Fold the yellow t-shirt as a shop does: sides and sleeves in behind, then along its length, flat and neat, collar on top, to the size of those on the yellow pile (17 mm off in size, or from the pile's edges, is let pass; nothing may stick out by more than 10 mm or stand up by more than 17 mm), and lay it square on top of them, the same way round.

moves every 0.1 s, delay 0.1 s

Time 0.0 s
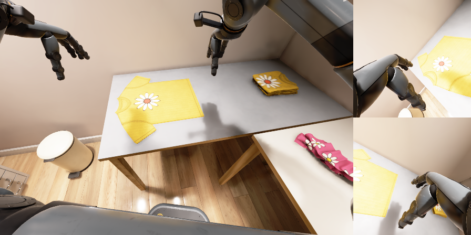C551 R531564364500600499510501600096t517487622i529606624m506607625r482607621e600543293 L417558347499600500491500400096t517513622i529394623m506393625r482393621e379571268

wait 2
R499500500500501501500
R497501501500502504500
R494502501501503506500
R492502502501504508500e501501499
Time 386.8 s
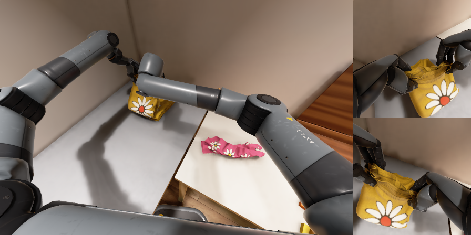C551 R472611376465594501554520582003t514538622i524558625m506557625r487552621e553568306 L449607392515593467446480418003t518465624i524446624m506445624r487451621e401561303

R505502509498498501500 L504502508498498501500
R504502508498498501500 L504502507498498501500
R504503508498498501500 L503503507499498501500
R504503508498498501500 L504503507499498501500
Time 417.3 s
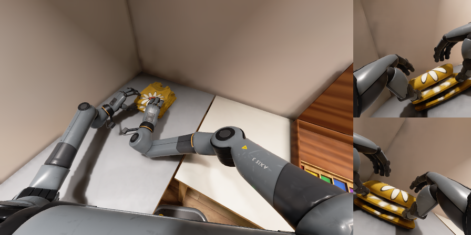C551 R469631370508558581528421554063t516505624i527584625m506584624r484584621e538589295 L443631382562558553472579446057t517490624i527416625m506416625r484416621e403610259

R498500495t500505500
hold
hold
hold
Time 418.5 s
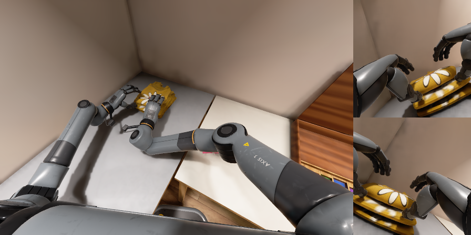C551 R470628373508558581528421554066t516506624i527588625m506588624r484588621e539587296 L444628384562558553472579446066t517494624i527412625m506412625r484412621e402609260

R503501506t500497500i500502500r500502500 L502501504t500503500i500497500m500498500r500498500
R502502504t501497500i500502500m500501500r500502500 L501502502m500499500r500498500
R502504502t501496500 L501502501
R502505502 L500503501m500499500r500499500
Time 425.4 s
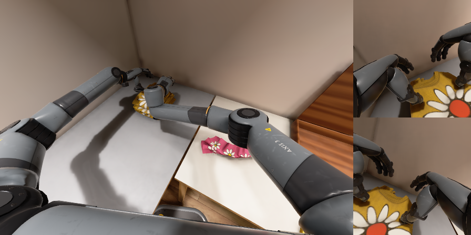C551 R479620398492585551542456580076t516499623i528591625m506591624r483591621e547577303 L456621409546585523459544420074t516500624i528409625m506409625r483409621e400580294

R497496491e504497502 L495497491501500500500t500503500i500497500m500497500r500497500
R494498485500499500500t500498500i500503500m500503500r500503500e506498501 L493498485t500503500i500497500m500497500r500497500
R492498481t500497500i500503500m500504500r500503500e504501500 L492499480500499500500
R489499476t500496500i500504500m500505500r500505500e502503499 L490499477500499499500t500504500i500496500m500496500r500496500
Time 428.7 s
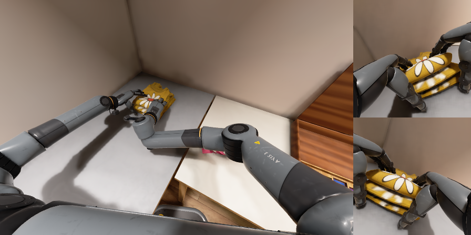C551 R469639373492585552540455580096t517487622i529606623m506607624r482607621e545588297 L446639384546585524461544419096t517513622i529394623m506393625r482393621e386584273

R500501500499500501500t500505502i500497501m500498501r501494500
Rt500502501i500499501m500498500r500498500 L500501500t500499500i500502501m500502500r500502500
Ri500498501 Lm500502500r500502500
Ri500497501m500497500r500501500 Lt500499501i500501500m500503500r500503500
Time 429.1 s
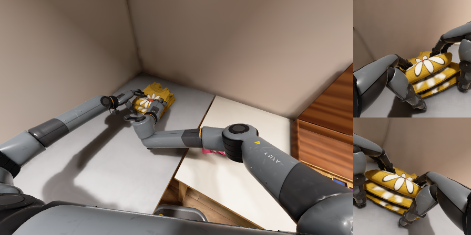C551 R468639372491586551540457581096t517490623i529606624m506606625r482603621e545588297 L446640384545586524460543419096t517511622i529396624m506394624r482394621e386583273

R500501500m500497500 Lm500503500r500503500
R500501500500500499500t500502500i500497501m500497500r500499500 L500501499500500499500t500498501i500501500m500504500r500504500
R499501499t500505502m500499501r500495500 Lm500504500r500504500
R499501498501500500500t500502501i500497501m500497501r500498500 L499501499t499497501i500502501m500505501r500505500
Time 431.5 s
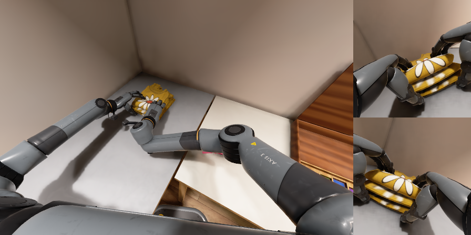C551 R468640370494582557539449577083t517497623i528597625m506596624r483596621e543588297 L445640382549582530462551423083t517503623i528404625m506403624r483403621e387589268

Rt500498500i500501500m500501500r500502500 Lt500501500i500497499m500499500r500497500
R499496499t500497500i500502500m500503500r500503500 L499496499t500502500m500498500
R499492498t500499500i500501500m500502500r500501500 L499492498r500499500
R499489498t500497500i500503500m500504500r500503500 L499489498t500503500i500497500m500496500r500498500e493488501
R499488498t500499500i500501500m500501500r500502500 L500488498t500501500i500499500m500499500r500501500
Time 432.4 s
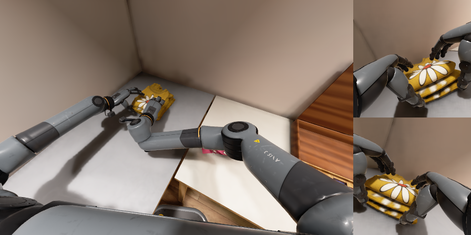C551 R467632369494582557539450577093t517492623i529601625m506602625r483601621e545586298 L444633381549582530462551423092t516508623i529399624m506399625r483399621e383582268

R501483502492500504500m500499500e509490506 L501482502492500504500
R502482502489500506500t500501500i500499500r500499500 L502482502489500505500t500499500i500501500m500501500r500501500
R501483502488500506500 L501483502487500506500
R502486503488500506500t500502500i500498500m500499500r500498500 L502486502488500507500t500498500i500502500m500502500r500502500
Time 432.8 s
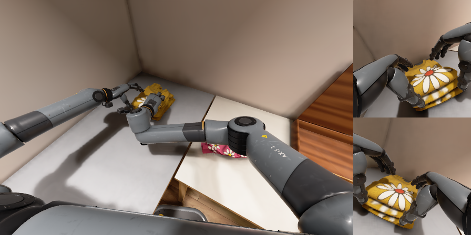C551 R467625370489588547541461582092t517492623i529601625m506601625r483601621e548583300 L444625381544587520459539418093t516508623i529399624m506398625r483399621e381570272

R503489506489500506500i500499500 L503489505489500506500
R505492508490500505500m500499500 L504491508490500505500
R504496506493500503500 L503495507494500503500
hold
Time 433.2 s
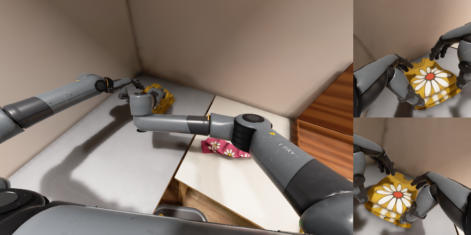C551 R468621372482593531544479587089t517494623i528599625m506600625r483600621e551581302 L445621383536593504457521412089t517506623i528401624m506400625r483400621e383565279

hold
L500499499500500500500
R500500500
hold
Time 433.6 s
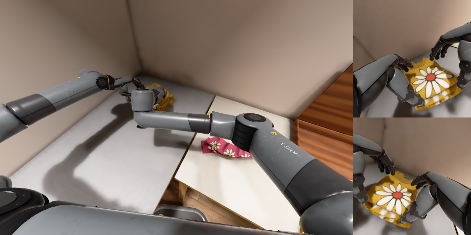C551 R468620372481594529544482588089t517494623i528599625m506600625r483600621e551581302 L445620383535593503457519412089t517506623i528401624m506400625r483400621e383565280

hold
R503498508497500502500t500501500i500499500m500498500r500499500 L504498507496500502500t500499500i500501500m500501500r500501500
R507495515493500504500t500502500i500498500m500497500r500497500 L508496514493500504500t500498500i500502500m500503500r500503500
R510496518492500504500t500505501i500497501m500499500 L510496518493500504500
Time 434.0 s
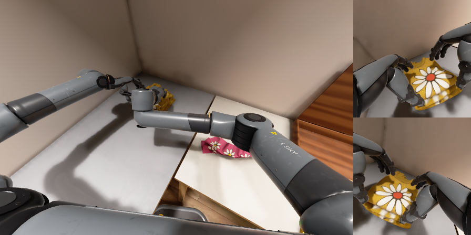C551 R469620373480594528544483588088t517494623i528599625m506600625r483599621e551581302 L446620384534594500456516411088t517506623i528401624m506400625r483401621e384566282

R509498517494500503500t500502500i500498500m500498500e502492503 L509499516494500503500t500498500i500502500r500503500
R508499515496500502500t500504501i500498500m500499500r500499500 L508499514496500502500m500501500
R507500513498500501500t500507501i500496500m500498500r500498500 L507500513498500501500t500498500i500502500m500502500r500502500
R506503512499500501500t500501500i500501500m500499500 L506502513499500501500
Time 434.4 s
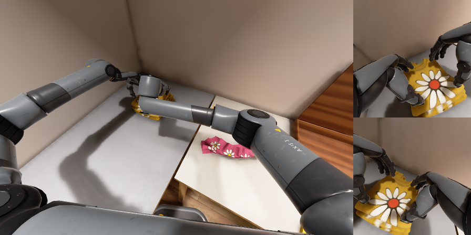C551 R472619380476595519545494589082t517498624i528596625m506597624r483597621e552578303 L449620391530595491456506410083t517503623i528404624m506403624r483404621e391567291

R506504512499500501500t500503500i500499500m500498500r500498500 L506504512t500498500i500502500m500502500
R505505510t500497499m500498500 L505506510
R504506507t500501500i500498500 L504506507500500500500r500501500
R502508503t500498500i500500499 L502508503
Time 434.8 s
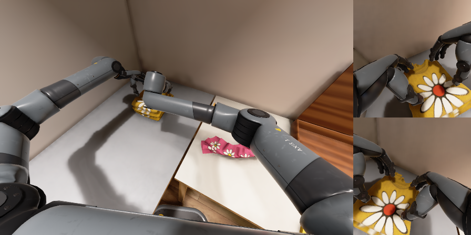C551 R474621385475595517544496590077t517502624i528594625m506595624r483595621e551578303 L452621396529595490456504410079t517501623i528406624m506405624r483405621e396569296

R501510501i500500499 L501510501
R500513500i500501500 L500513501
R500514500m500499500 L500514501
R501513500 L500513500
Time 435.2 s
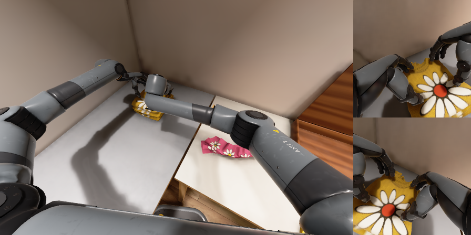C551 R475625386475595517544496590078t517500624i528594624m506595624r483595621e551579302 L452626397529595490456504410078t517501623i528406624m506405624r483406621e398571297

R500511500i500499500 L500511500
R500509500 L500508500
R500507500t500499500r500498500 L500507500
R501506500t500504500i500498500m500498500r501494500 L500506500
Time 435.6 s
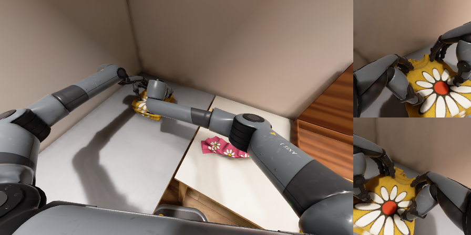C551 R475630386474595517544496590078t517500624i528594625m506594624r483595621e550581301 L452631397529595490456504410078t517501623i528406624m506405624r483406621e399573297

R500505500t500508501i500495501m500497500 L501505500
R500504500t500509501m500497500 L500503500
R500503500501500499500t500506500m500497500r500497500 L500503500501500500500
Rt500502500i500500499m500499500
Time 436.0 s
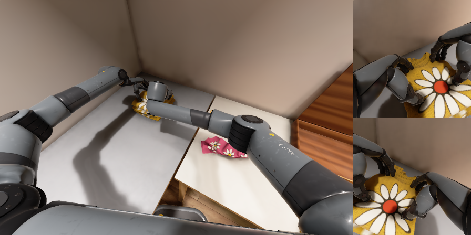C551 R475632386474595517544496590071t517503625i527590625m506592624r484589621e549582301 L453633397529595490456504410079t517501623i528406624m506405624r483406621e400574297

Rt500500499 Lt500499501
Rr500498500
Rm500499500r500497500
Ri500499500m500498500r500497500
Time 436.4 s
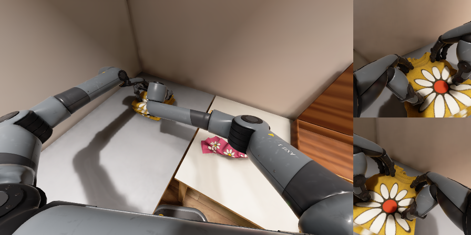C551 R475632386475595517544495590071t517503624i527589624m506591624r484587621e549582301 L453633397529595491456505411078t517501624i528406624m506405624r483406621e400575297

L500501500i500502500r500504500
R501503501t499500500i500501500m500501500r500503500 L500502501t500494501i500506501m500502500r501506500
Rr499506500 L500503501t500488501i499508501m500504500
R501503502t499500500i500502500m500502500r499507500 L501502501t500484500i499509501m500505500r500504500
Rt499502500i500500501m500500501r500503500 L501502502i500507500m500504500
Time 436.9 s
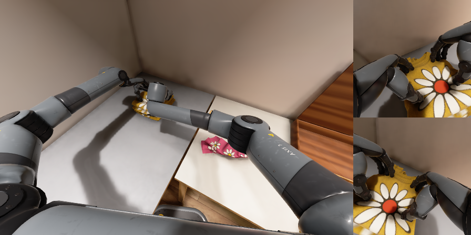C551 R475633387475595517544495590072t518502623i527590624m506590624r484587621e549582301 L453633398529595491456505411071t517496625i527411625m506407624r484410621e400575297

R501502502m500499500 Lt500490499i500506500m500505500r500504500
R502502503t499504500i500498500m500499500r500496500 L501501502t500492499i500506499m500507500r501507500
R502502503501500499500t500510501i500495500m500498500r501494500 L501501503t500495499i500505499m500507500r501510500
R502502503t500516501i499492500m500497500 L501501503501500499500t499498499r501507500e500498501
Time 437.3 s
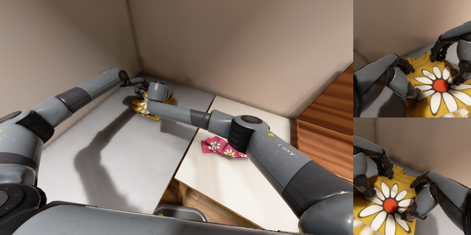C551 R475633387475595517544495590072t517501623i527589625m506590625r484590621e549582301 L453633398529595491456505411051t518484624i527419625m506413625r484414621e400575298

R502502503t500519500i499491500m500495500r500496500e500497502 L502501503t499503500i500498500m500501500r500501500
R502502504t500517499i499493499r500497500 Lt499506500i500495500r500497500
R502503504t500515498i500493499m500494499r500495500 L502501503t499507500i501495500m500499500r500496500
R501503503501500500500t500513498i499492499m500492499r501492500 L502501504t499503500i500499500m500502500r500500501
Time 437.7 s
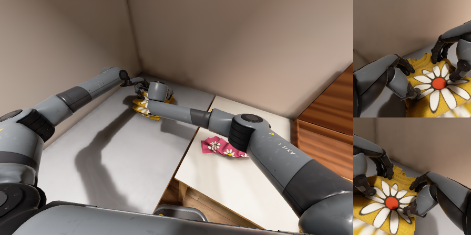C551 R476633388475595518544495590051t517515624i527580625m506585625r484584621e549581302 L453633399530595492456506411050t517485624i527420624m506417625r484419621e401574298

R502502503t500507499m500493500r501492500 L501501503
R502501503t500502500m500494500r501492500 L501501502
Rm500496500r501494500
Rt499499500m500497500r500495500
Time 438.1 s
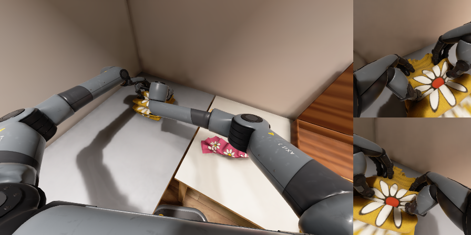C551 R476633389475595519544494590035t518524623i526573624m506578624r485575621e549581302 L454633400530595492456506411053t517488624i527419624m506419625r484419621e402574299

Rt499499500
Rr500498500 Lr500499500
Rt499498500 L500501501t500498500i500501500r500503500
Ri500500501r500499500 L501501502501500499500t500492499i500505500m500502500r500505500
Lt501486498i499508499m500504499
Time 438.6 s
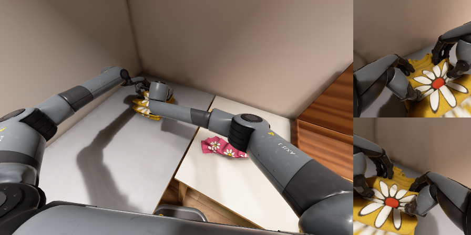C551 R476633389475595519544494590036t517522623i526573624m506576624r485570621e549581302 L454634400530595492456506411053t517488624i527419624m506419625r484420621e402574299

L501501502t501483498i499509499m500505499r500504500
Rt500499501 L501501502t501485498i499508499m500506499r500504500
Rm500499500r500499500 L501501502501500500500i500506500m500506500r500505500
L501501502t500493499i500505500m500506500r501506500
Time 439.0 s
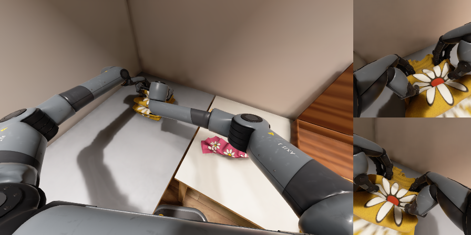C551 R476633389475595519544494589037t517521623i526573625m506575624r485569621e549581301 L454634401531595493456508411031t518474622i526429624m506424624r485425621e402575299

Rt499500500m500498500 L501501502t499497500r501506500
Rr500499500 Lt499500500m500503500r501506500
Ri500499500 Lt499502501m500502500r500505499
Lt499502501i500500501r500504499
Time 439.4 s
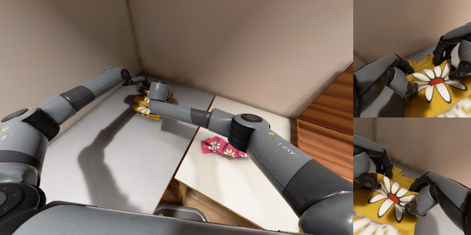C551 R476633389475595519544494590036t518521623i526573625m506574624r486568621e549581301 L455634402531595494456508411022t518470622i525433624m506429624r485431622e403575300

Lt499502501i500499501
Lr500503500
R500502500500500499500m500499500 Lm500502500
R500502500502500498500t499498500i500501500m500501500r500502500 L500501501502500499500t500502500i500499500m500501501r500501500
R500501500505500498500t499494500i501506500m500504500r499508501 L500501501505500497500t500505501i500496500m500497501r500495500
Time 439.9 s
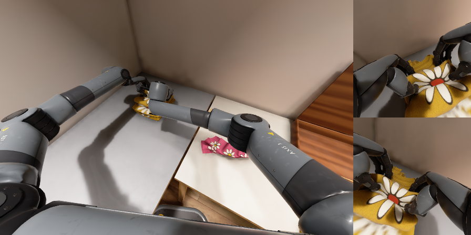C551 R476633389476595519544493589036t517521623i526572625m506574624r486568621e549581301 L455634402531595494456509411025t517473623i525432625m506431624r486435621e403575300

R500501501505500498500t499491500i501510500m500508500r499512500 L500501501505500497500t500508500i501493500m500494500r499490500
R501501502t499491500i501509500m500508500r499512500 L501500502t499508500i501493500m500494500r499489500
R501502502501500499500t499491500m500505500r499509500 L502500503t499508500r499491500
Rt499491500 L502500503501500500500t499505500i500500501m500500501r500496500
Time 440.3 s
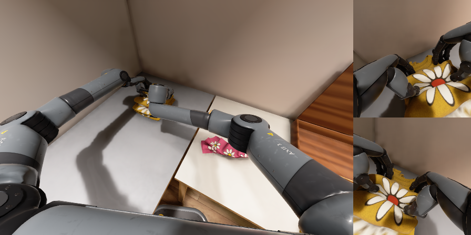C551 R477633390478595524544487589049t517516623i527581625m506582624r484580621e549581301 L455633403534594499456515411037t517479623i526425625m506425624r485426621e402576298

R500501501t499492500r500502500 L501501503t499507500i500498500m500498500r500497500
R500501501t498492500 L501501503499500500500t499505501i500499500m500499500r500501500
R500502502 L501500503t499508501i500496500m500496500r500497500
R500502502499500500500t498494500 L501501503499500501500t499505501i500499500m500498500r500499500
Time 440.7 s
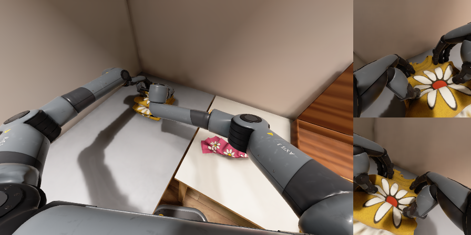C551 R477633391479595525544487589055t518511623i527582625m506583624r484583621e549581301 L456633404534594498456514411044t517484623i526424625m506424625r485423621e403576299

R500502502t498493500i500502500m500502500r500501500 L501501503499500501500t500509500i500495500m500495500r500495500
R500502502499500501500 L501501503t500505500i500499500m500499500r500499500
R500502502t498493500i500503500m500503500r500503500 L501501503499500500500t500509499i501494500m500494500r499494500
R500502501r500502500 L501501503t499506499i500498500m500498500r500498500
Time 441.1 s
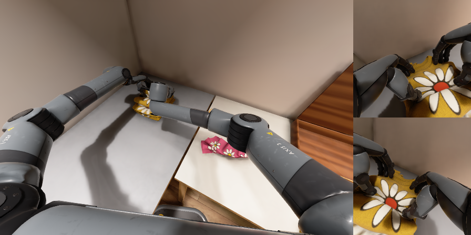C551 R478633392478595523545489589060t517508623i527584625m506584624r484584621e548581301 L456633405533594497456513411053t517490624i527420625m506420625r484420621e405576301

R500502501t498492500i500503500m500504500r500504500 L502501503499500501500t499510499i501494500m500494500r499494500
R500502502499500500500m500502500r500502500 Lt499506500i500498500m500498500r500498500
R500502502t498491499i500504500m500504500r500504500 L501500502t499509499i501494500m500494500r499494500
R500502501 L501501503499500500500t499505500i500497500m500497500r500497500
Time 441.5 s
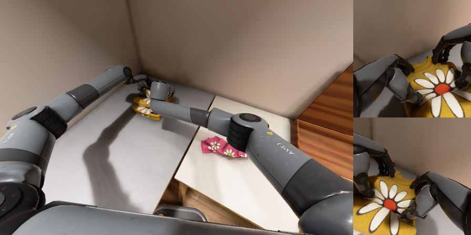C551 R478633393477595522545490589067t517503624i527587625m506587624r484587621e548581302 L457633406532595496456511411065t517497623i527415625m506415625r484415621e407576302

R500502501500499500500t498492499i500504500m500504500r500504500 L501501503t500507499i501494500m500494500r499494500
R500502502t499493499 L502501503i500497500
R500502502t499492499i500504500m500504500r500504500 L501500503t500506499i500495500m500495500r499494500
R500502501500500500500 L501500502499500500500
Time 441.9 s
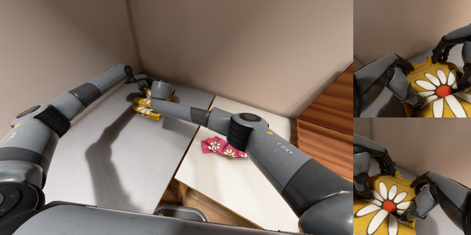C551 R479633394477595522544490589076t517499623i528591625m506591624r483591621e548580302 L457633407532595495456510411077t517503623i528410625m506409625r483409621e408576303

L501500502t500502500r500498500
Rt499496499 Lm500499500
Rt500501500m500499500r500497500 Lt500499501
Rt500507501i500498500m500498500r501494500 Lt499498501
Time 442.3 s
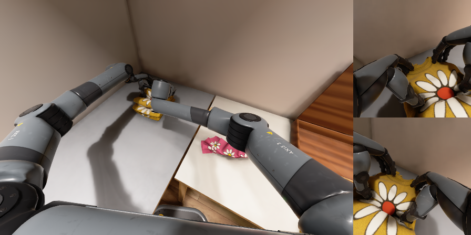C551 R479633394477595521545491589080t517496623i528593625m506593624r483593621e547580302 L458633408532595494456509411082t517505623i528407625m506407625r483406621e410575304

Rt500512501i500495500m500496500 Lt500495501i500499500r500503500
R499501500t500511501 Lt500491501i500502500m500502500r500505500
Rt500508501r500498500 Lt500486501i500505500m500503499
Rt500505500m500498500r500497500 Lt500483501i500507501m500504500
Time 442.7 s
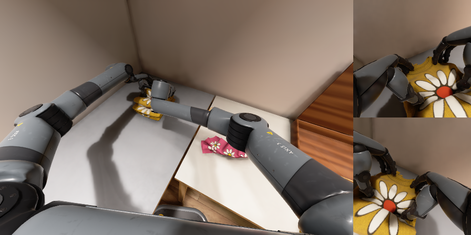C551 R479633394477595521544491589069t517504624i527589625m506590624r484588621e548580302 L458633408532595494456509411076t517500624i528408625m506408625r484410621e410575305

Rt500502500r500497500 Lt500489500i500505500m500504500r500503500
Rr500497500 Li500503500m500504500r500504500
Rm500498500 Lt500498499i500502499r500505500
Rt499501500m500499500r500498500 Li500502500m500504500r501506500
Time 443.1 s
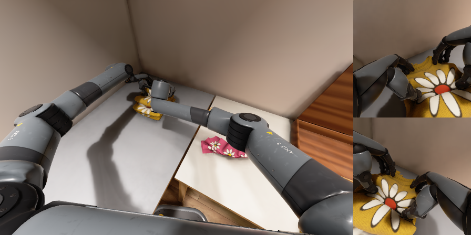C551 R479633394477595521544491589067t517505624i527588625m506589624r484585621e548580302 L458633408532595494456509411059t517488624i527414625m506413624r484414621e410575304

Rt499500500 Lr501506500
Li500502500m500504500r500505500
Lt500499500r500504500
hold
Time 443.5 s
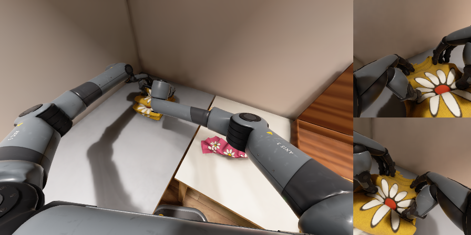C551 R479633394477595521544491589068t517504624i527588625m506588624r484583621e548580302 L458633408532595494456509411055t517489624i527416625m506417624r484420621e410575304

Lm500502500r500502500
Rt499500500i500501500 Lr500502500
Lt500499500
Li500501500
hold
Lr500501500
hold
hold
Lr500501500
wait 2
R500501500501500499500 L500500500501500500500
R500499499506500497500t499499500m500501500r500501500 L499498499506500498500t500501500i500499500m500499500r500499500
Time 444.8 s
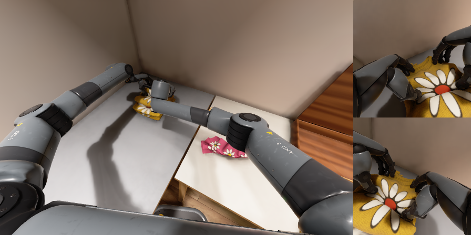C551 R479633394477595522544491589068t517504624i527589625m506588624r484583621e548580302 L458633408532595494456509411054t517489624i527418625m506419624r485423621e410575304

R499497498511500494500t499498500i500503500m500503501r500505500 L498496498511499495500m500498500r500496500
R498496497513500493500t499497500i500504500m500506501r499510500 L498495497513499493500t499507500i501493500m500492500r499488500
R497497496512500494500m500505500 L498496497512500494500t499502500i500498500m500496500r499492500
R498498497509499495500 L498497497510500495500t499507500i501494500m500493500r499490500
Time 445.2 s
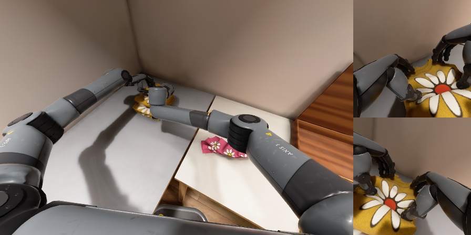C551 R479631394484592535543474586074t517502624i528592625m506592625r484590621e548581301 L457631407538592509458526413062t517492624i527414625m506414625r484416621e404578299

R499499498507499496500t499500499i500499499m500498499r500499500e501499501 L499499497507500496500i500498500m500497500r500496500
R498501497505500497500t499501500i500499500m500499500r500495500 L498499497505500497500t500506500i500497500m500497500
R498501497504500498500t499506500i500497500m500498500 L498500497504500498500t500499500i500501500m500503500r500503500
R498501497504500498500t499503500i500496500m500496500 L498501496504500498500i500499500m500501500r500505500
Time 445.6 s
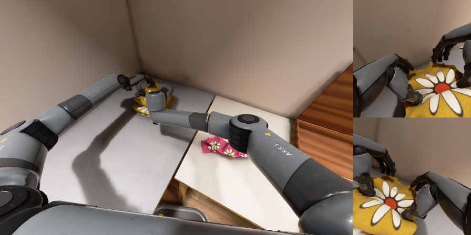C551 R478630392488589544541464584072t518503624i528592625m506592625r484590621e548581301 L457630406543589518459537416070t517497624i527411625m506410624r484410621e401581294

R498502496504500498500t499502500i500497500m500499500r500497500 L498502495505500497500t500493500i500502500m500502500
R498502496504500498500t499500500i500499500m500498500r500498500 L498501495505500497500t500498500i500503500m500504500e494504491
R498502497504500498500t499503500i500495500m500495500r500496500 L497502495505500498500t500497500i499506500m500505500r500505500e495504493
R498503498 L498502497t500497500i500504500m500505500e497503494
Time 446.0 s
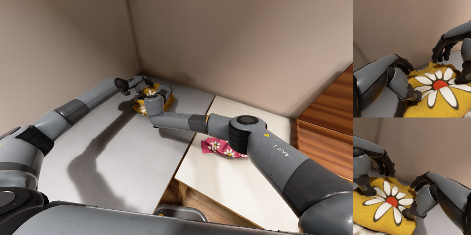C551 R477630391490587549541459582065t518507624i527588625m506590625r484586621e548582301 L456630404546586524461544419061t517491624i527413625m506414625r484415621e398583291

R499504498500500500500t499502500m500495500r500495500 L499503497501500499500i500505500m500505500r500505500e498502497
R499504499497500502500t499503500i500496500m500495500 L499503498498500500500t499497500m500505500r500505500
R500505500494500503500t499503500i500495500m500495500r500496500 L499504499495500502500t499497500i500504500m500505500r500505500
R500505500493500503500t499503500m500495500 L500503500493500504500t500497500i500505500m500505500r500505500
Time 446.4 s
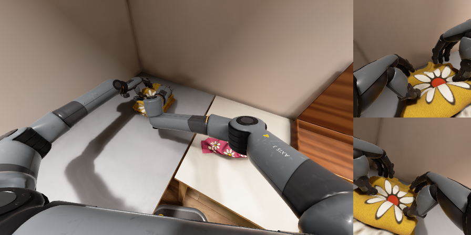C551 R477630390489588547541461582054t517512624i527582625m506583625r484582621e548583301 L455631403546585524461544419049t517485624i527419625m506420625r485421621e397583289

R500505501492500504500t500501500i500498500m500499500r500495500 L500503501491500504500t500497500m500505500r500504500
R501505502492500504500t500507499i500496500m500497500r501494500 L500503502491500504500t500497500i500505500
R501504502492500504500t500513498i499492499m500496499 L501503502491500505500t500497500m500501500r500504500
R501504502492500504500t500515498i499490499m500494499r500496500 L502503502490500505500t500491498i499507498m500503499r500505500
